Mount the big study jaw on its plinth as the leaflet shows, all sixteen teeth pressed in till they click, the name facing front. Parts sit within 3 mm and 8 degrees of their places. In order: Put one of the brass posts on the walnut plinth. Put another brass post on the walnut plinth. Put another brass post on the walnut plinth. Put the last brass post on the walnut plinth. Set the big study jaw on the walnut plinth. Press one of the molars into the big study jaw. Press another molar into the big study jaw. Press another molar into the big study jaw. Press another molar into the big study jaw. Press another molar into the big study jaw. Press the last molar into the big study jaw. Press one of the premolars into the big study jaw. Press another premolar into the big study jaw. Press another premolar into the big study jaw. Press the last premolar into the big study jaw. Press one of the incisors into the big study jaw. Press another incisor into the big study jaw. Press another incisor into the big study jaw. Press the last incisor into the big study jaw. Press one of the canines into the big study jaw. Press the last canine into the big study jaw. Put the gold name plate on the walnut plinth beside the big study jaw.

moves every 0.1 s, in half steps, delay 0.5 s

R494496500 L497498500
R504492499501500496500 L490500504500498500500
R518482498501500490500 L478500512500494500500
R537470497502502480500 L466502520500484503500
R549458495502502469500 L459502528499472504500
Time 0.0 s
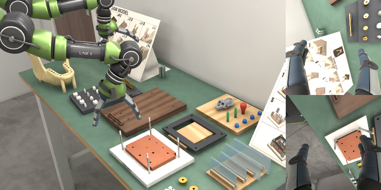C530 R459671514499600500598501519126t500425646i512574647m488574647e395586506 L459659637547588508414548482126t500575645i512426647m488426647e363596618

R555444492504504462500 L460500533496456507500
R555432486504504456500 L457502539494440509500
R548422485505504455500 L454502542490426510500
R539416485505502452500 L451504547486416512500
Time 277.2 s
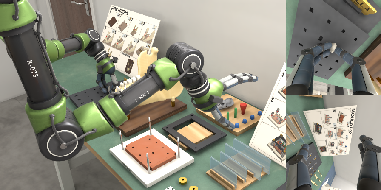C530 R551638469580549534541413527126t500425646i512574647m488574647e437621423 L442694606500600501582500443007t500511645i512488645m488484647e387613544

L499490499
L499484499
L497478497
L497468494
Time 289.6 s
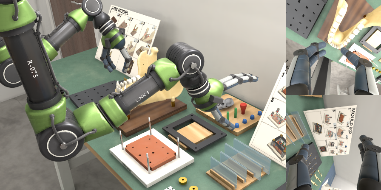C530 R551639469580549534541413527126t500425646i512574647m488574647e437621423 L461646565504600509586501449037t500528646i512474647m488474647e380620520

L499554605527534478500
L500558603525532477500
L499566596524532476500
L500572592524532476500
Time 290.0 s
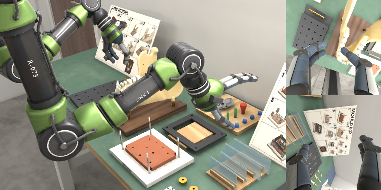C530 R551638469580549534541413527126t500425646i512574647m488574647e437621423 L461648584515596523576503435037t500528646i512474647m488474647e382619525

L499576582521532476500
L498576576519530477500
L498574565515524481500
L499568552511518486500
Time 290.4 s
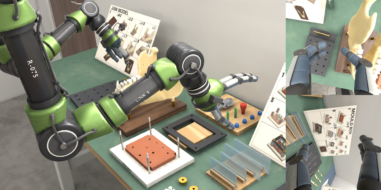C530 R551638469580549534541413527126t500425646i512574647m488574647e437621423 L462656600529591531564505423037t500528646i512474647m488474647e382618529

L499560535507510490500
L499552518
L499540507
L497528500
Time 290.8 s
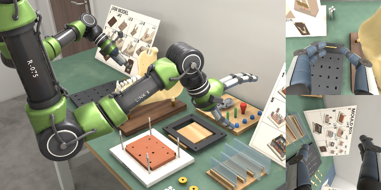C530 R551638469580549534541413527126t500425646i512574647m488574647e437621423 L462671616549580534548507412037t500528646i512474647m488474647e385615540

L499514499
hold
hold
hold
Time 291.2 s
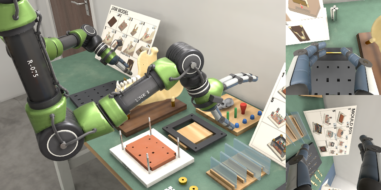C530 R551638470580549534541413527126t500425646i512574647m488574647e437621423 L462680622556576533543508410037t500528646i512474647m488474647e386612546

hold
hold
hold
hold
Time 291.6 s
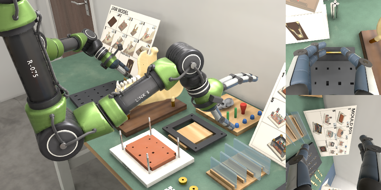C530 R551638469580549534541413527126t500425646i512574647m488574647e437621423 L462684623556576534543508410037t500528646i512474647m488474647e387612547

L500498497
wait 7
L499508499t500507499i500493500m500493500
L500520497500502500500t500515499i500485500m500484500
L500530497t500522500i500477500m500477500
L500536497t500526500i500473500m500473500
L499534499t500520500i500479500m500479500
L497530497
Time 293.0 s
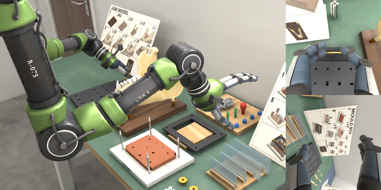C530 R551638469580549534541413527126t500425646i512574647m488574647e437621423 L462684623556576534543508410038t500529646i512473647m488473647e387612548

L497524497i500495499
L499516499
L499508499
hold
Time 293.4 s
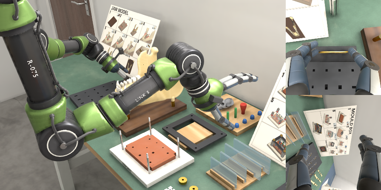C530 R551638470580549534541413527126t500425646i512574647m488574647e437621423 L463690623556576533542508410093t500556646i512446647m488446647e389610551

hold
hold
Lt500494500m500504500
Lt500490501m500507501
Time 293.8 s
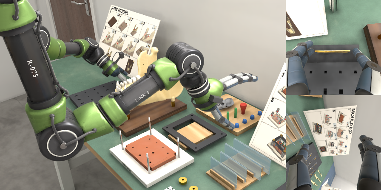C530 R551638469580549534541413527126t500425646i512574647m488574647e437621423 L463693623556576533542508410102t500560646i512441647m488441647e390609552

Lt500490501m500507501
Lt500490501m500507501
Lt500490500m500507500
Lt500490500m500507500
Lt500490500
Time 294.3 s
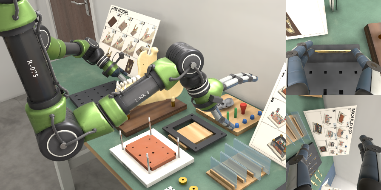C530 R551638469580549534541413527126t500425646i512574647m488574647e437621423 L462694623556576533542508410096t500556646i512441646m488443647e390609553

Lt500490500m500508501
Lt500490500
Lm500510501
Lt500492500
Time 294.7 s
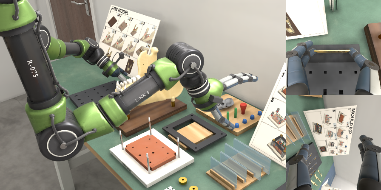C530 R551638469580549534541413527126t500425646i512574647m488574647e437621423 L462694622556576533542508410088t500548646i512441646m488446647e390609553

hold
hold
L499494499
L499488499
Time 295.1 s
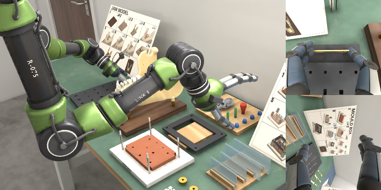C530 R551638470580549534541413527126t500425646i512574647m488574647e437621423 L462694623556576533542508410086t500545647i512441646m488443647e390609553

L497482497
L497478497
L499472496
L500466494
L493454482
L485442463
L475428442
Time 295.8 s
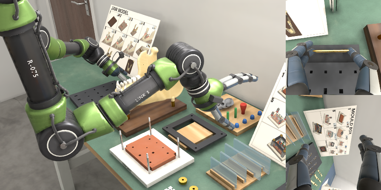C530 R551638470580549534541413527126t500425646i512574647m488574647e437621423 L462692623556576533542508410086t500545647i512441646m488443647e389610551

L468418424500498500500
L462416410499496501500
L459418402499496504500
L459422393499496504500
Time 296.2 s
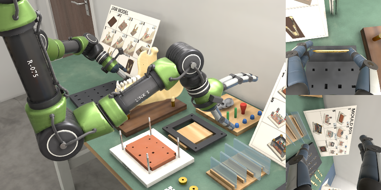C530 R551638470580549534541413527126t500425646i512574647m488574647e437621423 L462687622556576533542508410086t500545647i512441646m488443647e388611548

L460426389499496504500
L458430385497496503500
L460436380
L467448376500496500500
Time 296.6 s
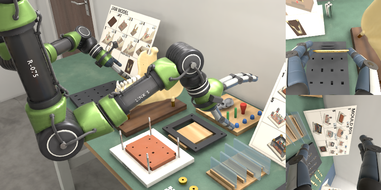C530 R551638469580549534541413527126t500425646i512574647m488574647e437621423 L457673609555577534543508410086t500545647i512441646m488443647e378619528

L474462372
L487482370500496497500
L496504371501496496500
L514534380503496494500
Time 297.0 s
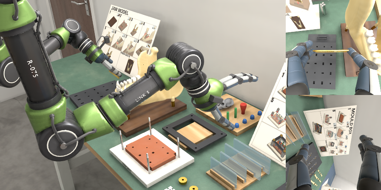C530 R551638469580549534541413527126t500425646i512574647m488574647e437621423 L451663593552578534545509411086t500545647i512441646m488443647e371621515

L525560394503498494500
L528582419503498494500
L522592443
L515592464500498497500
